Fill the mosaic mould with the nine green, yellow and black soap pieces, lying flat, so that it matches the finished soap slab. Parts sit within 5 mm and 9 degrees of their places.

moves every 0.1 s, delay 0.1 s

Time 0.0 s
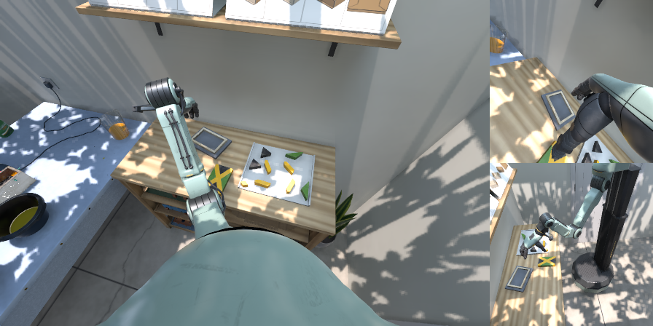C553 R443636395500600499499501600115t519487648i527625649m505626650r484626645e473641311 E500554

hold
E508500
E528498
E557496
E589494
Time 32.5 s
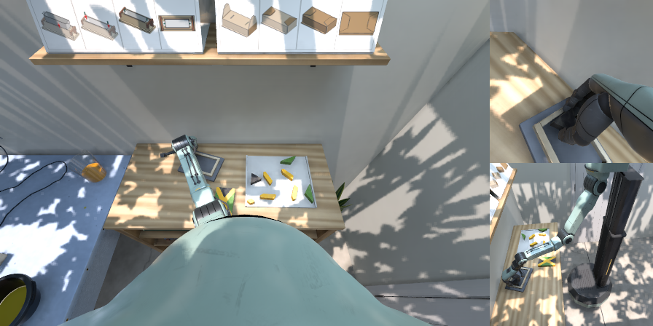C555 R429712405500600499481501598039t518512649i532568652m507572651r487550569e477650300 E500556

Rt500498500i500502500m500502500
Rt500501500
Rt501503500i500502500m501502500
Rt501503500
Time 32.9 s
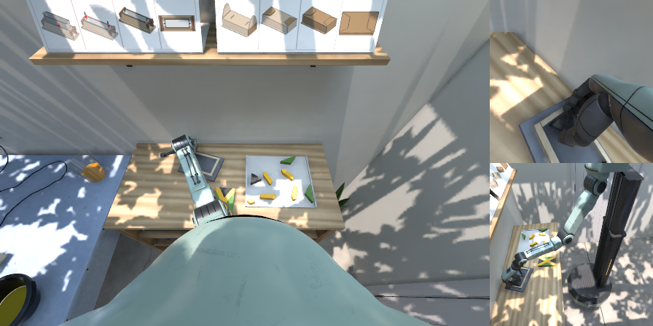C555 R429712405500600499481501598042t518511649i532570652m507575651r487550569e477650300 E500556

Rm501502500
Ri500502500m500502500
hold
Rm500502500
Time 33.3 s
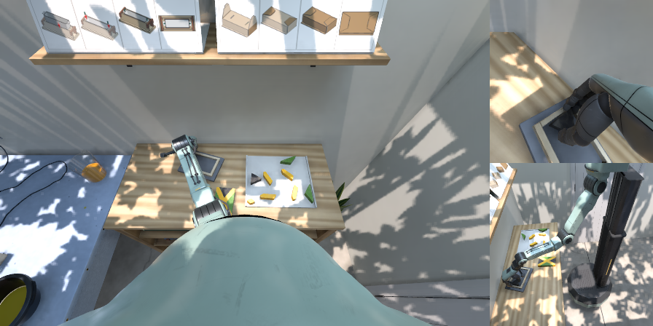C555 R429712405500600499481501598043t518513649i532573652m508577651r487550569e477650300 E500556

Rt500502500i499502500m499502500
Rt500503500
R500498499m499502500
R500497500t500503500i499502500
R500495500m499502500
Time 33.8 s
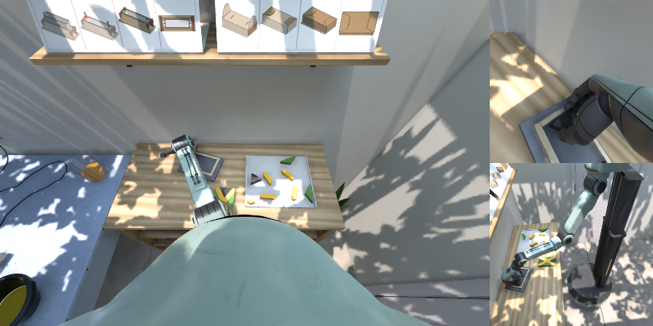C555 R429711405500600499481501598042t518515649i531575652m507579651r487550569e477650300 E500556

R501494500t500502500
R502495498i499502500m499502500
R504496495
R507498492t500501500i499502500m499502500
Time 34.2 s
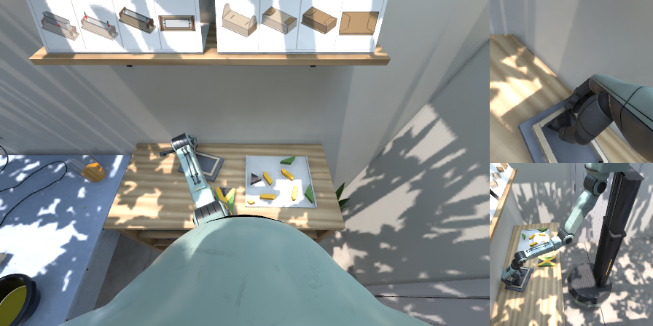C555 R430709405500600499481501598043t518517649i530577652m506581651r487550569e477651298 E500556

R508499490i499502500
R508500490
R507500492i499502500m500500499
R505500494
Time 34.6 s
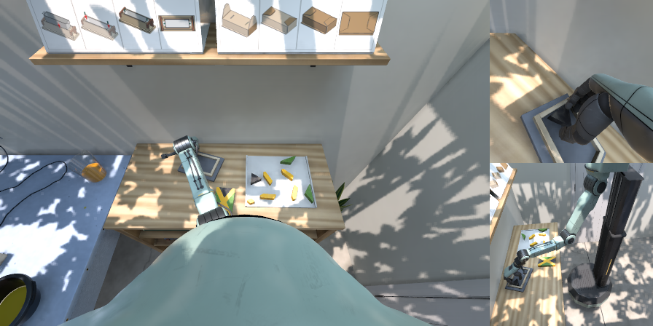C555 R433709401500600499481501598044t518518649i529579652m505583651r487550569e480654294 E500556

R503501496i499502500
R501501498
Ri499502500
R500500500
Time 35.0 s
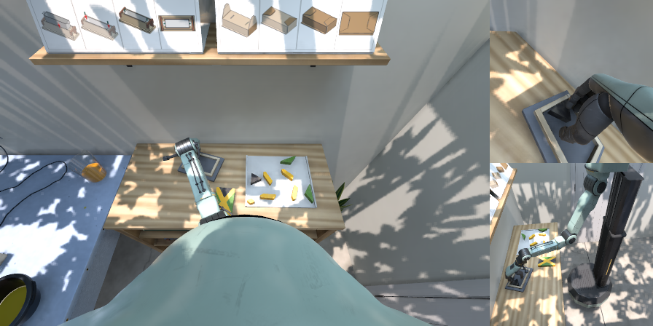C555 R434709399500600499481501598045t518518649i528582652m505583650r487550569e481655293 E500556

Ri499502500
hold
R499500498i500502500
R498500495
R498501494i500502500
R498502496
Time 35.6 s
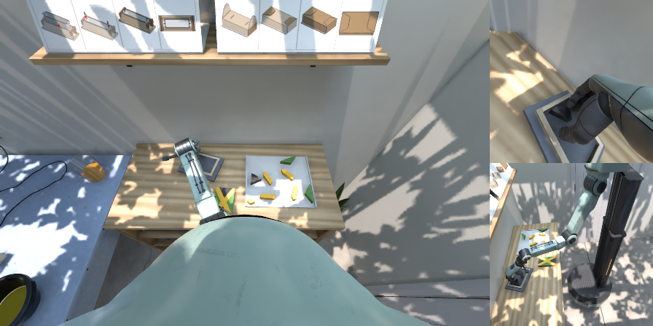C555 R434709398500600499481501598046t518518649i527584652m505583650r487550569e481656292 E500556

R499503498i500502500
R500503499
Ri500502500
Ri500501500
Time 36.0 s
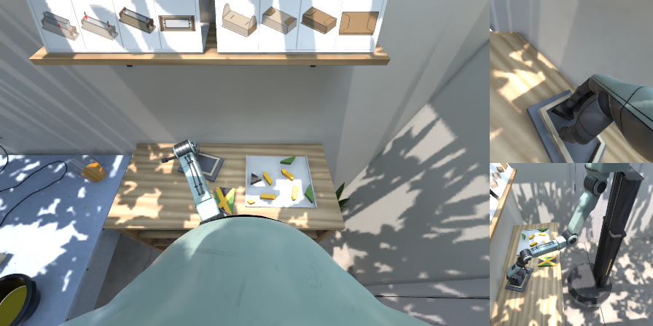C555 R433710397500600499481501598047t518518649i527585652m505583650r487550569e481656291 E500556

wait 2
R499502500
R498502500
R497502499
R497502499
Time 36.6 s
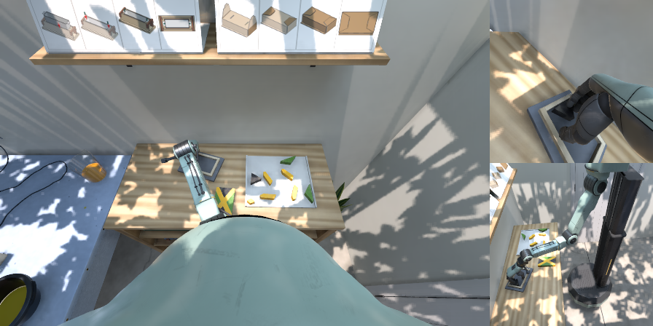C555 R433710397500600499481501598047t518518649i527585652m505583650r487550569e480656291 E500556

R498502499
hold
hold
hold
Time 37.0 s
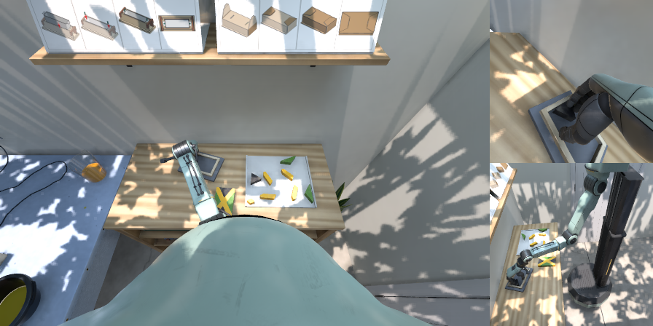C555 R432710397500600499481500598047t518518649i527586652m505583650r487550569e480656291 E500556

R500501499
R500499499
R503498501
R508497502
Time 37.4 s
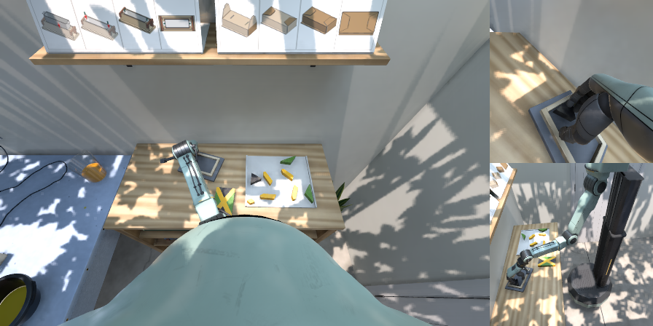C555 R432710397500600499481501598047t518518649i527586652m505583650r487550569e480656291 E500556

R513498503
R516500503
R516500504
R515501504
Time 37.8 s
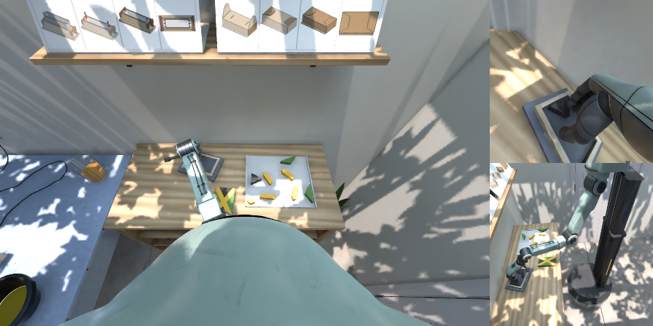C555 R438709398500600499481501598047t518518649i527586652m505583650r487550569e483656291 E500556

R510503502
R504506501
R501508500
R500508500
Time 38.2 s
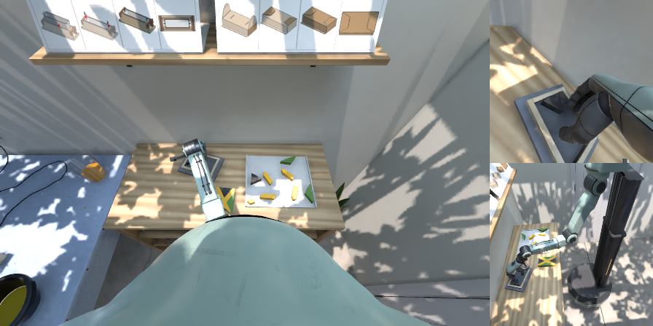C555 R442711399500600499481501598047t518518649i527586652m505583650r487550569e484657291 E500556

R499505500
R497501499
R496500499
R497500499
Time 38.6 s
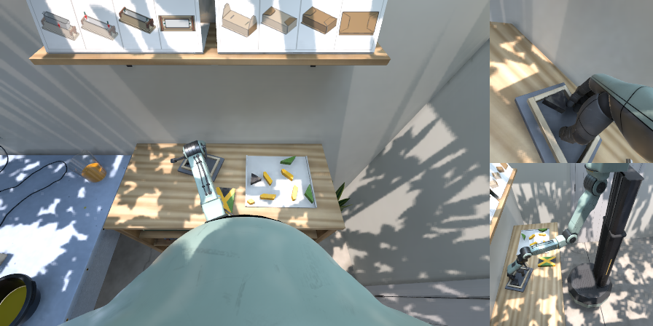C555 R441713398500600499481501598047t518518649i527586652m505583650r487550569e484657291 E500556

R498500499
R498500499
hold
hold
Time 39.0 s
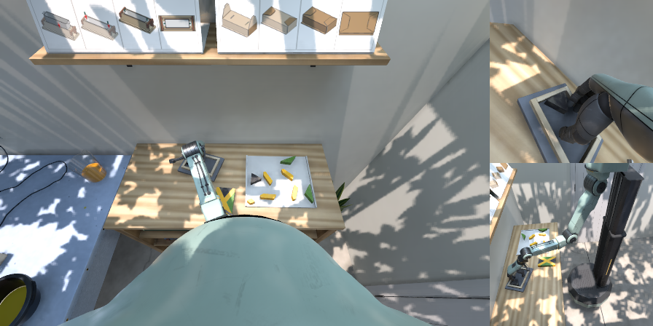C555 R440713398500600499481501598047t518518649i527586652m505583650r487550569e483657291 E500556

hold
R499500500
hold
R498500500
hold
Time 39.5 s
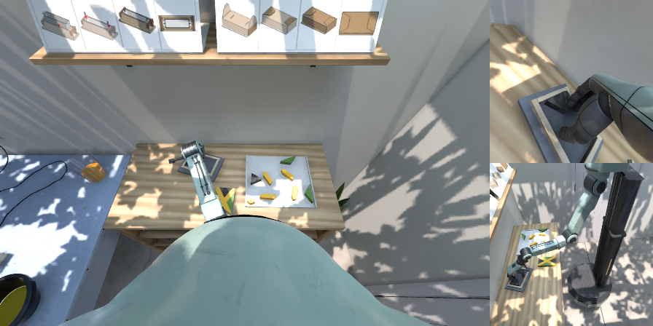C555 R439713398500600499481501598047t518518649i527586652m505583650r487550569e483657291 E500556

R498499499
hold
hold
hold
